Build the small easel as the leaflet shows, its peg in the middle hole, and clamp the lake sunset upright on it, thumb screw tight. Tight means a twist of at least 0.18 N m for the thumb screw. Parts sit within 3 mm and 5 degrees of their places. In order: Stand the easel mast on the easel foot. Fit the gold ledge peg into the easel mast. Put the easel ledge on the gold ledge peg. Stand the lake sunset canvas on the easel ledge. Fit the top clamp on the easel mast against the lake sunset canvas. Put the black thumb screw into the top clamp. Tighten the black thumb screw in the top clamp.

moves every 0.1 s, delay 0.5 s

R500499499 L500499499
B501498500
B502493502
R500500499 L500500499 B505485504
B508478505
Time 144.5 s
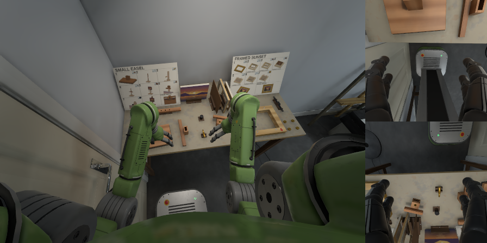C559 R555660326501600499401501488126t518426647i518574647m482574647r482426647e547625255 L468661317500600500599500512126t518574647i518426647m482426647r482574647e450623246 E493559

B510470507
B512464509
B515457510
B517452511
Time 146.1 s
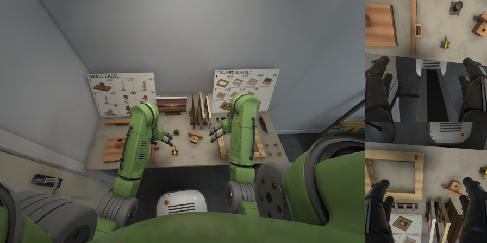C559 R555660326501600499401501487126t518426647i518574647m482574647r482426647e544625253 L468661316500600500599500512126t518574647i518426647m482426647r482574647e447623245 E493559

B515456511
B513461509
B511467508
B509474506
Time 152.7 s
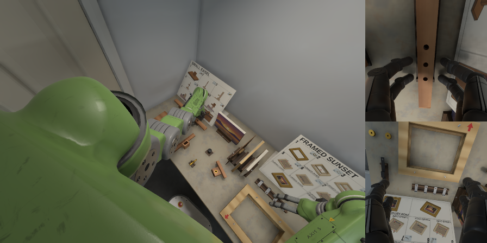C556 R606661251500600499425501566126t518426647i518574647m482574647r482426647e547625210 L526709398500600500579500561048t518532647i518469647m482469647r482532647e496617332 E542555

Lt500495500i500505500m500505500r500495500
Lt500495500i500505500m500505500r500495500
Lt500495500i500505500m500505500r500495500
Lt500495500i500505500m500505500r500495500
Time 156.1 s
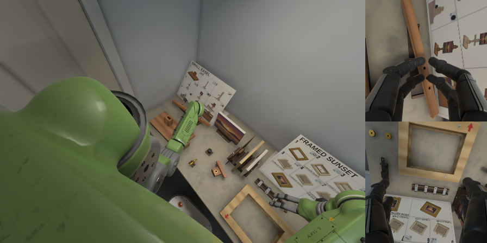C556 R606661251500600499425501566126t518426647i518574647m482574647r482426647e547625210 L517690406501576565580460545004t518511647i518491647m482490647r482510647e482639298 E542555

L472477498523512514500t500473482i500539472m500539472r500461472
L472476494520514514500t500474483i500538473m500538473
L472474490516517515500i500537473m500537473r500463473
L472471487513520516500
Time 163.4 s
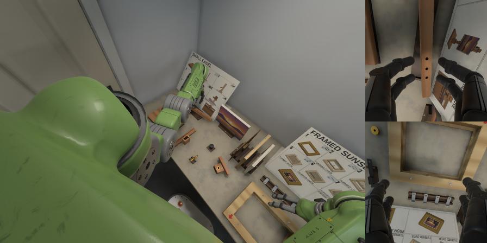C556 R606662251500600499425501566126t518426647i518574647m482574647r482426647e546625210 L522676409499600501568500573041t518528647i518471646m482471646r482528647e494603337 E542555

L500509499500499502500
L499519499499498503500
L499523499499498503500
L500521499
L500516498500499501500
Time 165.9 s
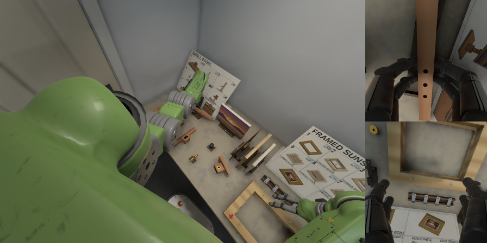C556 R606661251500600499425501566126t518426647i518574647m482574647r482426647e547626210 L522689410495600500566504575024t518519647i518479646m482480646r482520647e497603341 E542555

L500488499
L500487499
L499486499
L499486499
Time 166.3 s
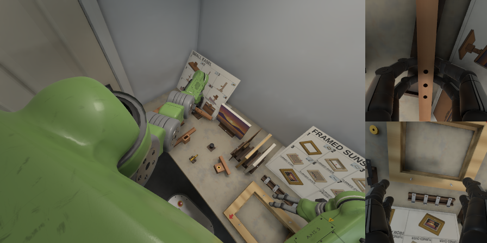C556 R606661251500600499425501566126t518426647i518574647m482574647r482426647e547626210 L522689409495600499566504575021t518518646i518481646m482481646r482518646e497603341 E542555

L499490499
L499495499
hold
hold
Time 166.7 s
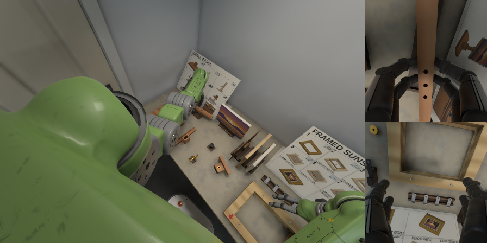C556 R606661251500600499425501566126t518426647i518574647m482574647r482426647e547626210 L522685410495600500566503575021t518518646i518481646m482481646r482518646e497603340 E542555

hold
R500495499 L500494498e501495501
R499487499e501487501 L500486498e500486500
R499479499e501479501 L500477498e500477501
R500474498e501475501 L499473498e500473501
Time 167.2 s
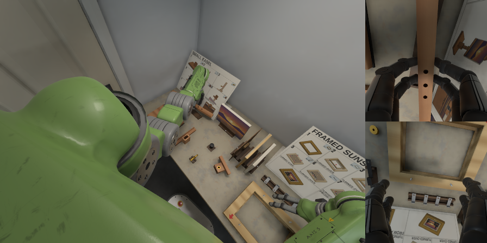C556 R606661251500600499425501566126t518426647i518574647m482574647r482426647e547626210 L521682410495600499566503575021t518518646i518481646m482481646r482518646e496603339 E542555

R500471498e502473501 L499470498e500474500
R500471499e501472501 L499470498e500475500
R500475499e501475501 L500473499e501475501
R500481499e501481501 L500480499e501476502
R500490499e501489501 L500489498e501483502
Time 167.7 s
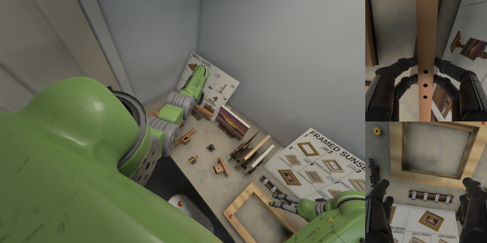C556 R606661251500600499425501566126t518426647i518574647m482574647r482426647e546626210 L522682410495600499566503575021t518518646i518481646m482481646r482518646e496603339 E542555

hold
hold
hold
R499499498
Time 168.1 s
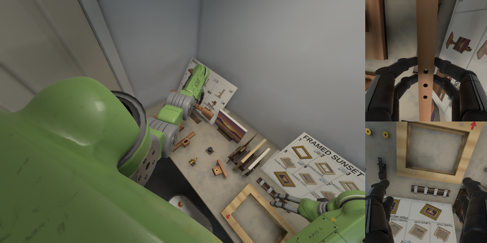C556 R606659251500600499425501566126t518426647i518574647m482574647r482426647e547624210 L521680410495600500566503575021t518518646i518481646m482481646r482518646e496602339 E542555

hold
L499491499502501500500
L500481500505501500500
L500477501512502499500
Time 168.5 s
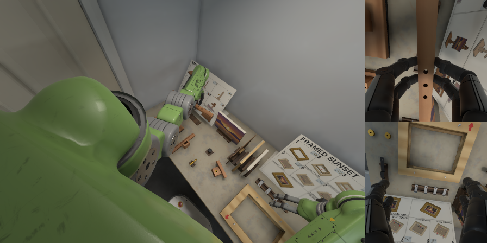C556 R606661251500600499425501566126t518426647i518574647m482574647r482426647e547625210 L522681410495600499566504575021t518518646i518481646m482481646r482518646e496602339 E542555

L499481501521503499500
L498487500527504500500
L498491500529505502500
L498495501530506503500
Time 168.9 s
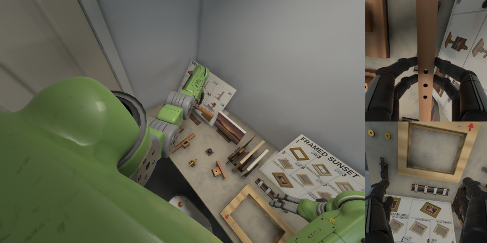C556 R606660251500600499425501566126t518426647i518574647m482574647r482426647e546625209 L521680410495600500566503575021t518518646i518481646m482481646r482518646e496602339 E542555

L497499502530506503500
L496500502530506504500
L494500502530507506500
L492500501529508508500
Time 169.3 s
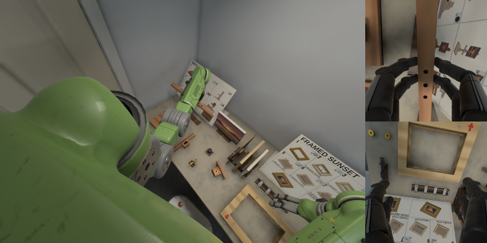C556 R606660251500600499425501566126t518426647i518574647m482574647r482426647e546625210 L521672412497596527569482570021t518518646i518481646m482481646r482518646e492614323 E542555

L489499500529509509500
L487497498529510510500
L484495497528511511500
L480491495526512513500
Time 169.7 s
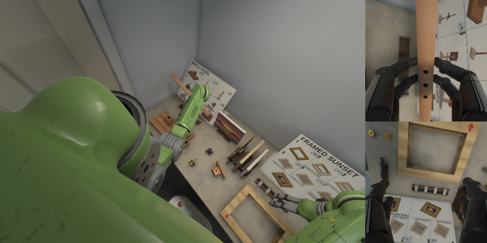C556 R606660251500600499425501566126t518426647i518574647m482574647r482426647e547625210 L520670414497576565576459551021t518518646i518481646m482481646r482518646e486628305 E542555

L476486492524514514500
L472482489521517515500
L469477486518519516500
L467473485514519516500
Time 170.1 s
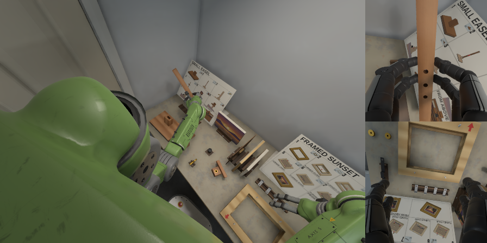C556 R606660251500600499425501566126t518426647i518574647m482574647r482426647e547625210 L516669416499544590586454523021t518518646i518481646m482481646r482518646e480637291 E542555

L469472484510520514500e497485486
L471473484507520512500
L471476484503523511500
L470479483500526510500
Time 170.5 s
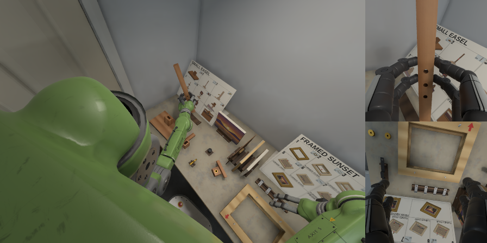C556 R606660251500600499425501566126t518426647i518574647m482574647r482426647e547625210 L507662413513513598595470491021t518518646i518481646m482481646r482518646e472642279 E542555

L469488483497526508500
L472497485495524506500
L480506489496516504500
L489512493498507502500
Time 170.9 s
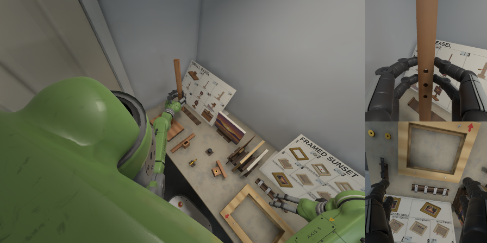C556 R606661251500600499425501566126t518426647i518574647m482574647r482426647e547625211 L495652407539503592592493461021t518518646i518481646m482481646r482518646e471638273 E542555

L496512495
L499507496500501500500
hold
hold
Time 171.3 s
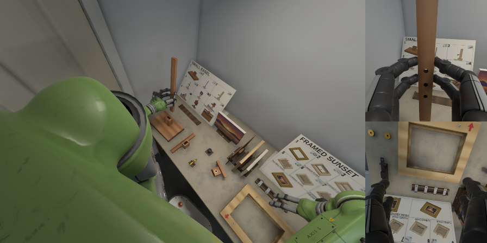C556 R606661251500600499425501566126t518426647i518574647m482574647r482426647e547625210 L484647399568512572572501431021t518518646i518481646m482481646r482518646e468635282 E542555

hold
L498506499
L497513498500499499500
L497515498
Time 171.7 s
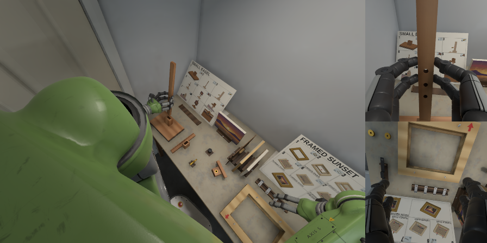C556 R606661251500600499425501566126t518426647i518574647m482574647r482426647e547625210 L481651397573514567568501427021t518518646i518481646m482481646r482518646e466635284 E542555

L498512498
L499509497
L499507497
L499507498
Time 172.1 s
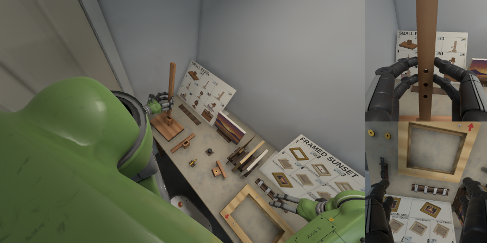C556 R606661251500600499425501566126t518426647i518574647m482574647r482426647e547625210 L481653397573514567568501426021t518518646i518481646m482481646r482518646e466635285 E542555

L499508498
L498511497
L497515497
L498517497
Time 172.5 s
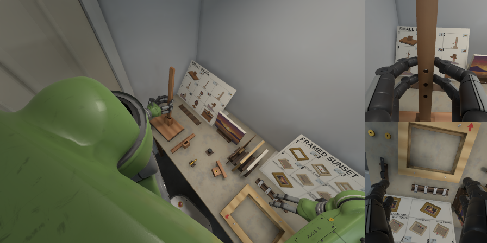C556 R606661251500600499425501566126t518426647i518574647m482574647r482426647e547625210 L480658397572513568568500427021t518518646i518481646m482481646r482518646e466636285 E542555

L498516497
L498513497i500537480m500537480r500463478
L498509497
L498507497
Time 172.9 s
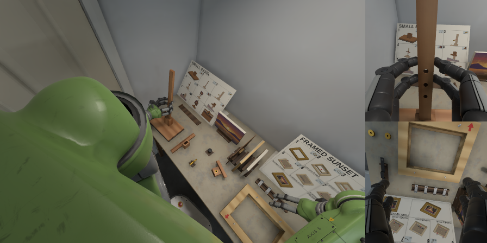C556 R606661251500600499425501566126t518426647i518574647m482574647r482426647e547625210 L480662396572514568568501427021t518518646i518481646m482481646r482518646e466637285 E542555

L498505498
L499502499
hold
hold
